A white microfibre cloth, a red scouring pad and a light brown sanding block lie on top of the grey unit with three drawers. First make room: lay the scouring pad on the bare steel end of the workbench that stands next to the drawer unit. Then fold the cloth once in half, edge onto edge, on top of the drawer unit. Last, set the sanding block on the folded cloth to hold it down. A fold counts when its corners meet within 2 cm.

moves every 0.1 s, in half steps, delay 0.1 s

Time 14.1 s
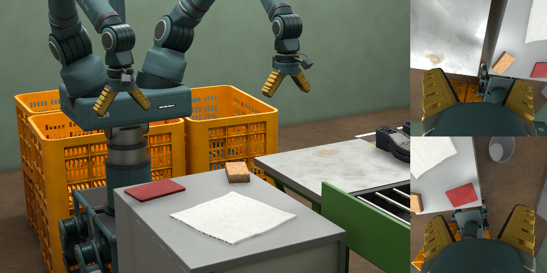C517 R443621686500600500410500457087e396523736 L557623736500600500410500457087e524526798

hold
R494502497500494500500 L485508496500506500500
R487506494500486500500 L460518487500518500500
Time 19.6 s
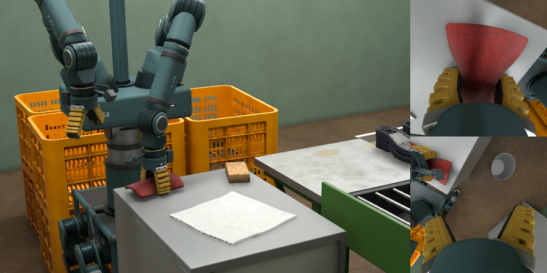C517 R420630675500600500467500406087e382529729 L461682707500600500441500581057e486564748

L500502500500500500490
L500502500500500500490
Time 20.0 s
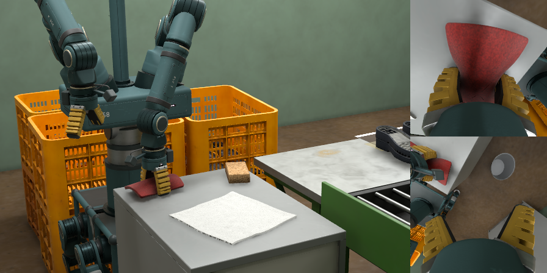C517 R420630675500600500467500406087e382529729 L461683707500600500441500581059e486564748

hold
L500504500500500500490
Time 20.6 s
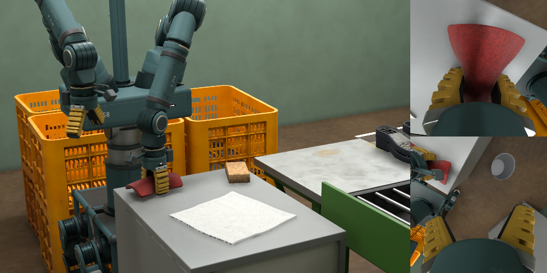C517 R420630675500600500467500406087e382529729 L460682707500600500442500581041e486564748

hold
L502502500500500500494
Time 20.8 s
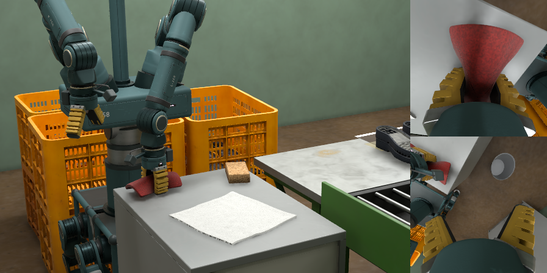C517 R420630675500600500467500406087e382529729 L460682707500600500442500581034e486564748

L504484501
L509460505500500500490
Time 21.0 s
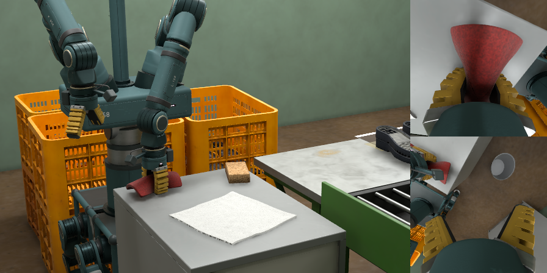C517 R420630675500600500467500406087e382529729 L461682707500600500442500581029e486564748

L523432507500500500490
L542418515500500500507
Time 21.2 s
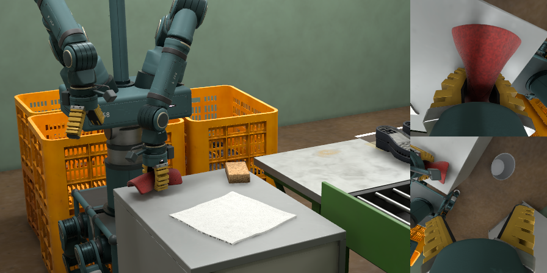C517 R420630675500600500467500406087e382529729 L461678707500600500442500581021e487561749

L572422523
L595436532
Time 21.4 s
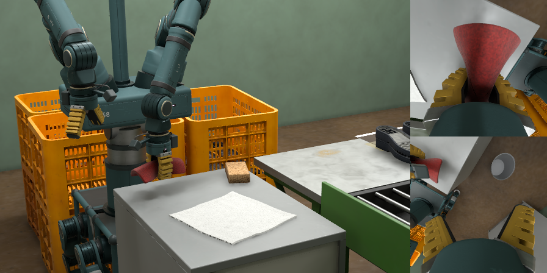C517 R420630675500600500467500406087e382529729 L465670709500600500442500581020e491554753

L612462540
L621482543
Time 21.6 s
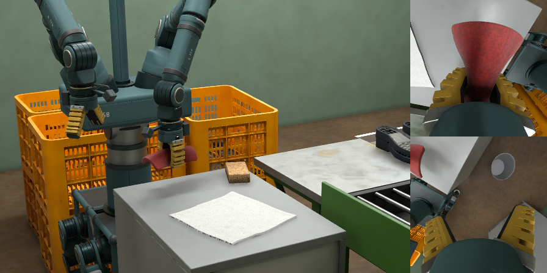C517 R420630675500600500467500406087e382529729 L475662712500600500442500581030e499547759

L625496542
L626498542502500500497
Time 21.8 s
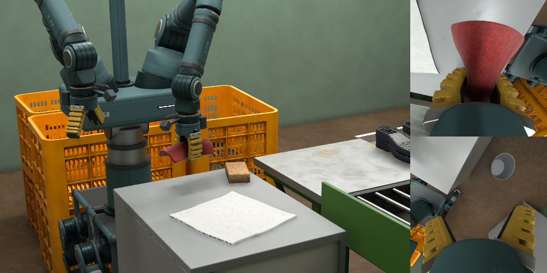C517 R420630675500600500467500406087e382529729 L488660716500600500442500581030e507544764

L623500542
L623500544
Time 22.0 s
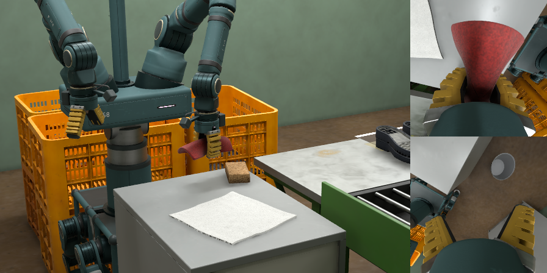C517 R420630675500600500467500406087e382529729 L501660721500600500442500581030e515543769

L625498544
L625498542
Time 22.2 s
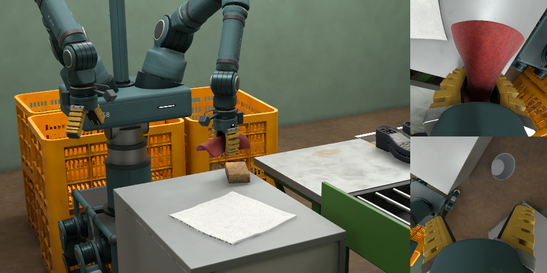C517 R420630675500600500467500406087e382529729 L515660725500600500442499581029e522543775

L625498542
L623500542
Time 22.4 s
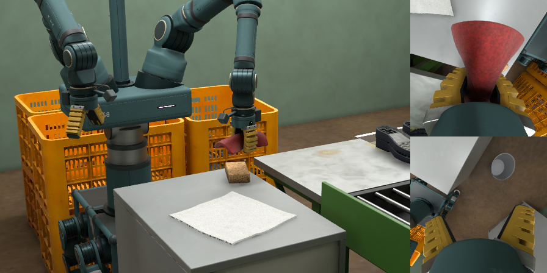C517 R420630675500600500467500406087e382529729 L528660730500600501442499581029e529544781

L623498542
L623500542
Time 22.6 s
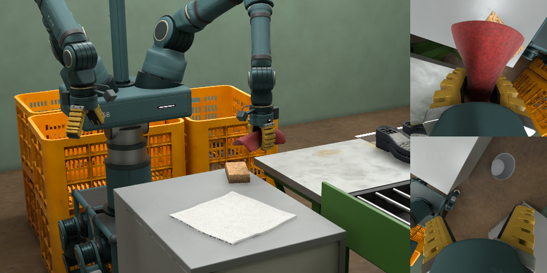C517 R420630675500600500467500406087e382529729 L541660734500600500442499581029e535545787

L623502542
L621510543
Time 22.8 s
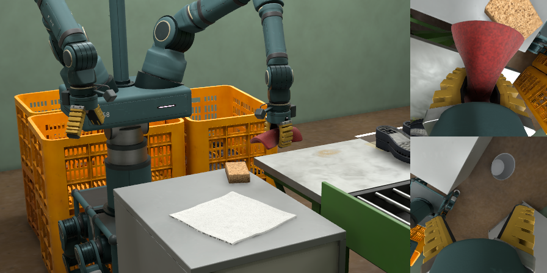C517 R420630675500600500467500406087e382529729 L554659739500600501442499581029e540548793

L616530539
L604552537
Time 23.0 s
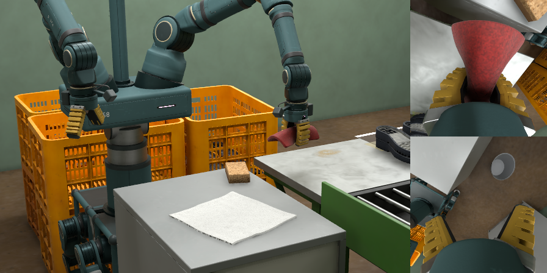C517 R420630675500600500467500406087e382529729 L568660743500600501442499581029e545551798

L578568528
L553572517
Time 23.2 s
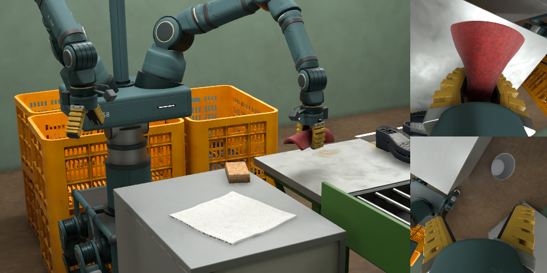C517 R420630675500600500467500406087e382529729 L579665747499600501442499581029e550558800

L529558508
L515538504498500498540
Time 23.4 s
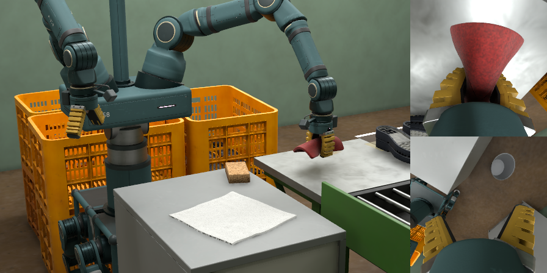C517 R420630675500600500467500406087e382529729 L586673749499600501442499581029e553566800

L506522501500500498540
L502512500500498498540
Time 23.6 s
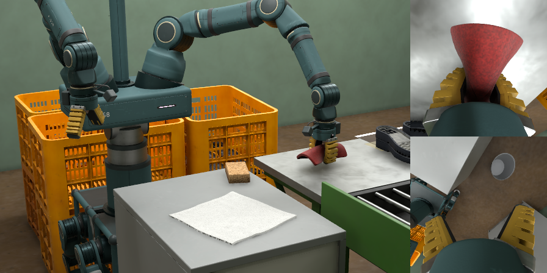C517 R420630675500600500467500406087e382529729 L588678750499600500442499581029e554570800

L500504498500500498540
L498500500500500500540
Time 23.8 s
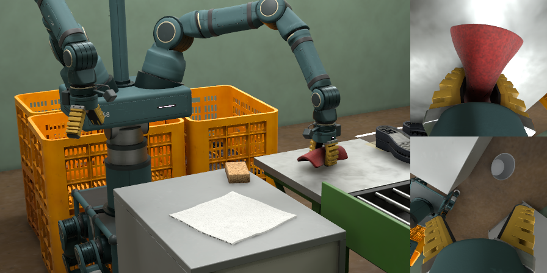C517 R420630675500600500467500406087e382529729 L588679750500600500441500581043e554571799

L498498500500500500519
L500500500
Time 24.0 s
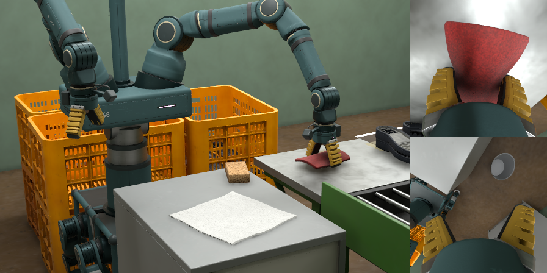C517 R420630675500600500467500406087e382529729 L588679750500600500442500581071e554571799

hold
hold
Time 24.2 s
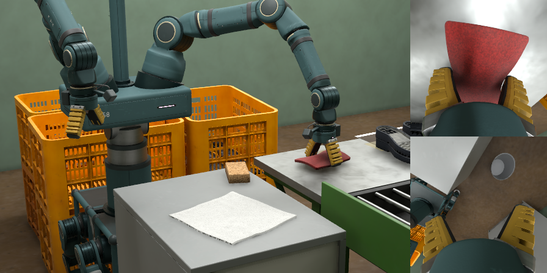C517 R420630675500600500467500406087e382529729 L588679750500600500441500581083e554571799

hold
R516512496 L496470497
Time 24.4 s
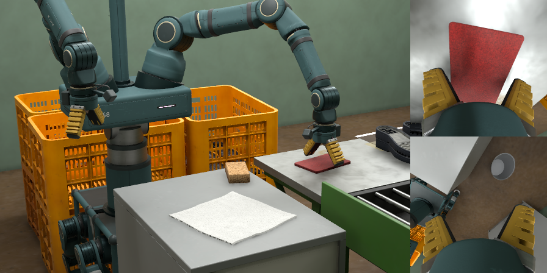C517 R420630675500600500467500406087e382529729 L588679750500600500441500581087e554571799

R535524491500498500500 L487440492
R555536489500486500500 L468418474500498500500
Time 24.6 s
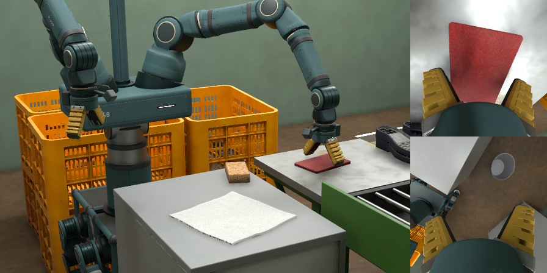C517 R421631675500600500467500406087e382530729 L587677750500600500441500581087e553569800

R565544486500472500500 L444418459e473436493
R571550485500462500500 L420440440500496500500
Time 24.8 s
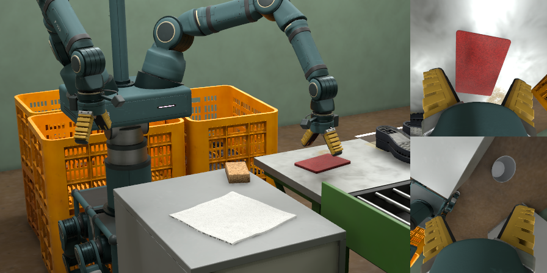C517 R427634674500600500470500404087e386533725 L584669748500600500441500581087e551562800

R571548485498458500460 L406476432500496502460
R573550484498454500460 L397496423500496502460
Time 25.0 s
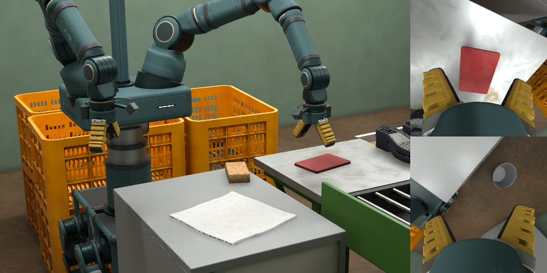C517 R436641672500600501488501401087e393541719 L574661740501600500440500580087e546555795

R572550482500454498460 L397502423500496500460
R570550483500456498460 L395504425500496500500
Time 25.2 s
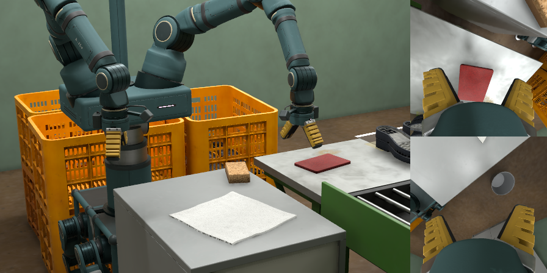C517 R442645670499600500501500400082e396544717 L565661734500600500439500579087e544554792

R569548485498458500479 L398504427500496500460
R573550486498456500500 L397504425500496502476
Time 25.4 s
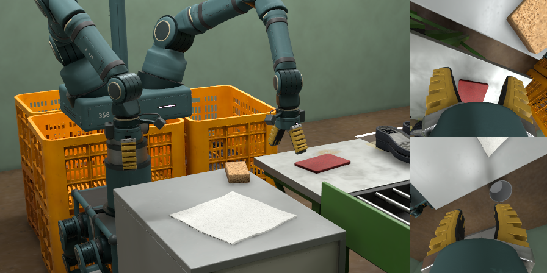C517 R450650668500600501517501401049e400551714 L554661726500600500438500578064e539554785

R571552485498456500500 L397508423500496500500
R566556483500456498500 L397518423500496500500
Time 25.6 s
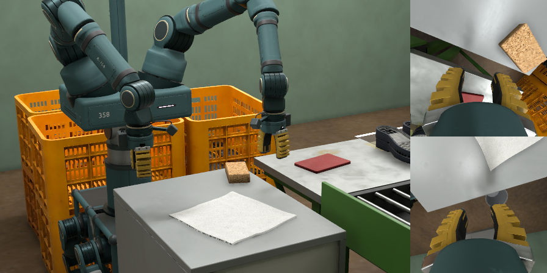C517 R457655667500600500533500406042e406557712 L543661718500600500436500577044e534554778

R563558486500456498500 L400528428500496500500
R553554489498462500500 L418538440500496500500
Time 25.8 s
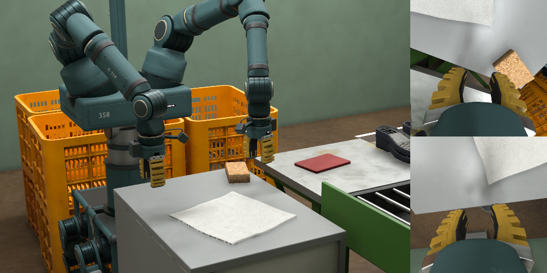C517 R464661665500600500548500412042e411565710 L532663710500600500435500576042e528556771

R545548490498468500500 L433542450
R531536492 L453538466498498500500
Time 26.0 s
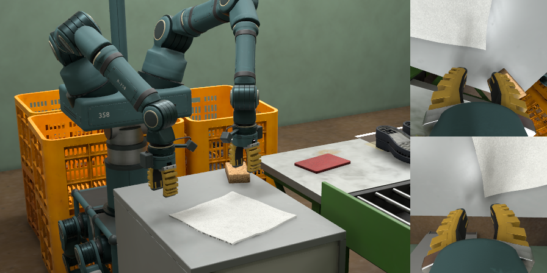C517 R470668664500600500560501420042e416573709 L522667703500600501434500575042e523560764

R522528497500494498500 L467530476
R512514498 L482516488
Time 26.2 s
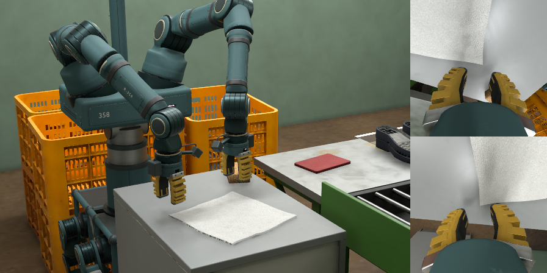C517 R474672663500600500566500425042e419579709 L517671699500600500434500575042e519564760

L496504497
hold
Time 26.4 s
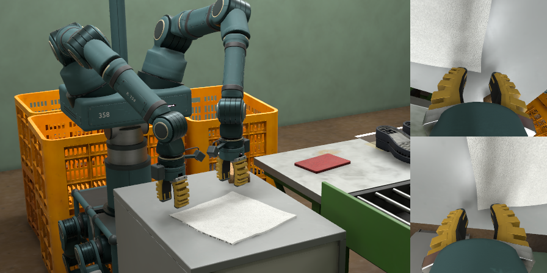C517 R476674663500600500567500425042e420581709 L515674697500600500433500575042e518566759

hold
R497516496 L496516497
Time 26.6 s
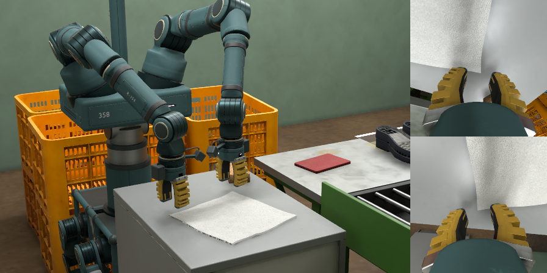C517 R476673663500600500567500425042e420581709 L515673697500600500433500575042e518566759

R497532494 L491532493
R497538494500498502500 L489538491
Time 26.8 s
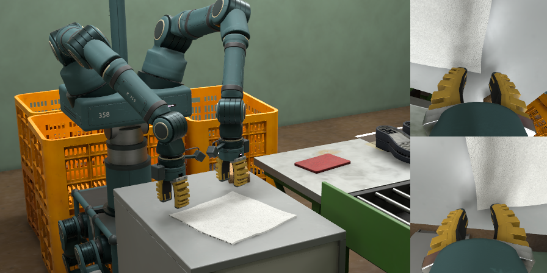C517 R475674662500600500567500425042e420582709 L514674697500600500433500575042e517567758

R499532496 L493532493500498500500
R500524500 L496524499
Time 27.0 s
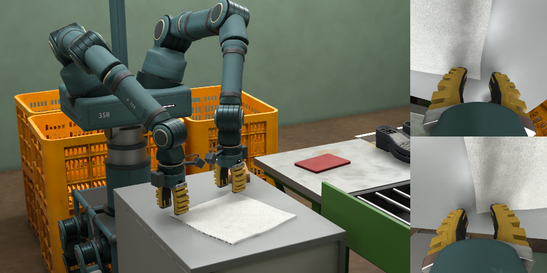C517 R475679662500600500567500426042e421585709 L513679696500600500433500575042e517571757

R500518500 L500516500
L500510500
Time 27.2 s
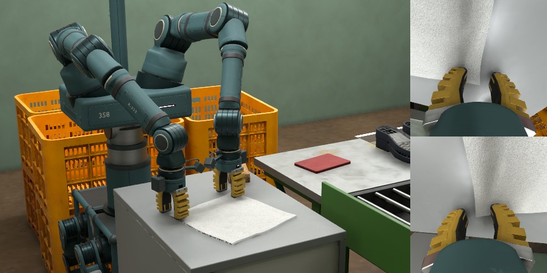C517 R475681662500600500567500426042e422588709 L513681696500600500433500574042e516573756

hold
hold
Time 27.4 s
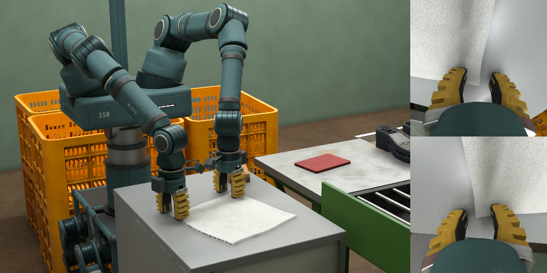C517 R475681661500600499567500426042e422588709 L513682696500600499433501574041e516573756

R498508500500500502460 L498508502502500502460
R498508500500500502460 L498508502502500502460
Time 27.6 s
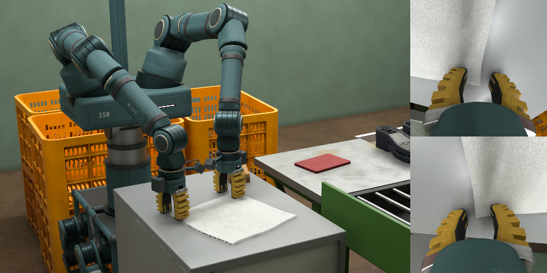C517 R475682661500600499567499426042e422588709 L513682696500600499433501574041e516573756

R498508502502500502460 L498508502502500502460
L498508502502500502460
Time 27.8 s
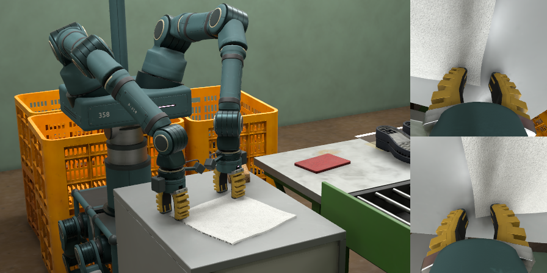C517 R475682661500600499567499426042e422588709 L513682696500600499433501574040e516573756

R498510502502500502463
hold
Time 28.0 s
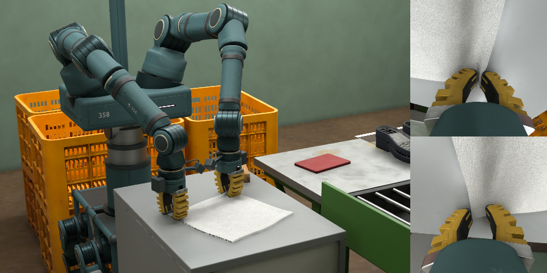C517 R475682661500600499567499426004e422588709 L513682696500600499432500574003e516573756

L500506502
hold
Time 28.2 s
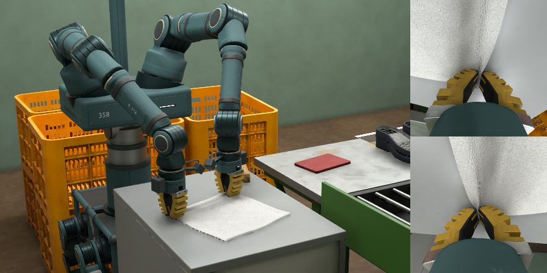C517 R475682661500600499567500426001e422588709 L513682696500600499432500574002e516573756

hold
hold
